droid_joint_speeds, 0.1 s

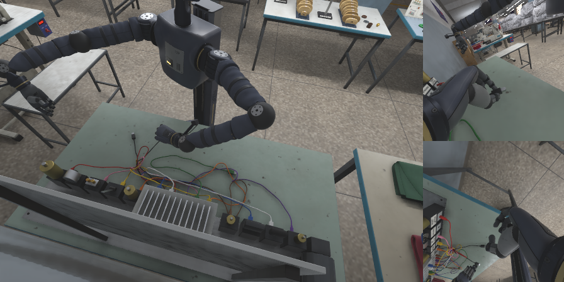R joints 86 29 -81 28 -66 98 -103, 657 -242 154, -24 91 -34, 9 -33 -94, 10, tips 18 29 107, 18 65 108, 6 43 74, -10 41 66, -22 40 59. L joints 104 68 -138 118 -13 33 91, 355 152 60, -20 -45 -87, -28 88 -39, 1, tips 15 -35 124, 16 -56 125, 6 -45 63, -10 -42 56, -22 -41 51. Torso joints 658. Base. Camera 684 677 862, -46 -34 -82, -65 76 5

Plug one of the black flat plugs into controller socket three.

[0.00, -0.01, 0.00, -0.02, 0.00, 0.00, -0.01, 0.89, 0.000, 0.000, 0.000, 0.000, 0.000, 0.000, 0.000, 0.000, 0.000, 0.000, 0.000, 0.000, 0.000, 0.000, 0.000, 0.04, 0.03, -0.04, -0.02, -0.06, 0.15, 0.00, 1.00, 0.000, 0.000, 0.000, 0.000, 0.000, 0.000, 0.000, 0.000, 0.000, 0.000, 0.000, 0.000, 0.000, 0.000, 0.000, -0.001, 0.000, 0.000, 0.00]
